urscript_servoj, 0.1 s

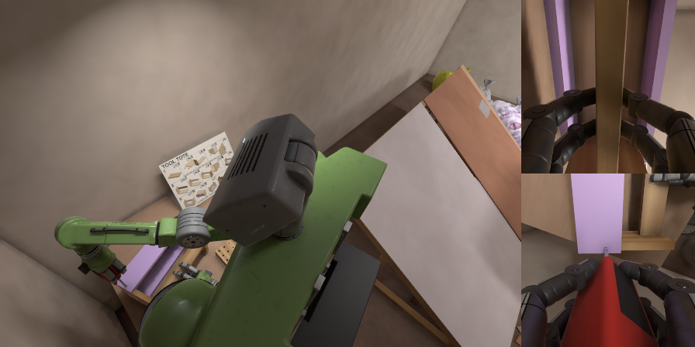R joints -42 49 30 26 51 -131 -100, 513 220 302, -4 4 -100, -98 -20 3, 18, tips 22 -15 144, 18 18 146, -18 15 145, -18 -17 145. L joints -60 -21 33 39 -76 -90 -22, 434 51 85, 98 18 0, 0 0 100, 11, tips 19 13 145, 18 -13 145, -18 -13 146, -18 14 146. Torso joints 836. Base. Camera -54 210 1158, 36 -57 -74, -82 -56 3
servoj([-0.7411, 0.8469, 0.5242, 0.4468, 0.8970, -2.2928, -1.7538]) # right
rq_move(220) # right
set_thumb([0.022, -0.015, 0.144]) # right
set_index([0.018, 0.018, 0.146]) # right
set_middle([-0.018, 0.015, 0.145]) # right
set_ring([-0.018, -0.017, 0.145]) # right
servoj([-1.0557, -0.3674, 0.5673, 0.6753, -1.3277, -1.5663, -0.3890]) # left
rq_move(233) # left
set_thumb([0.019, 0.013, 0.145]) # left
set_index([0.018, -0.013, 0.145]) # left
set_middle([-0.018, -0.013, 0.146]) # left
set_ring([-0.018, 0.014, 0.146]) # left
set_torso([0.836])
set_base([0.000, 0.000, 0.0000])

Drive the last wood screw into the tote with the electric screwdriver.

servoj([-0.7422, 0.8350, 0.4985, 0.4600, 0.8673, -2.2581, -1.7574]) # right
rq_move(250) # right
set_thumb([0.018, 0.017, 0.125]) # right
set_index([0.018, -0.032, 0.110]) # right
set_middle([-0.018, -0.030, 0.111]) # right
set_ring([-0.018, 0.030, 0.110]) # right
servoj([-1.0531, -0.3694, 0.5692, 0.6777, -1.3294, -1.5636, -0.3885]) # left
rq_move(255) # left
set_thumb([0.019, -0.021, 0.123]) # left
set_index([0.017, 0.033, 0.109]) # left
set_middle([-0.019, 0.035, 0.106]) # left
set_ring([-0.019, -0.034, 0.109]) # left
set_torso([0.835])
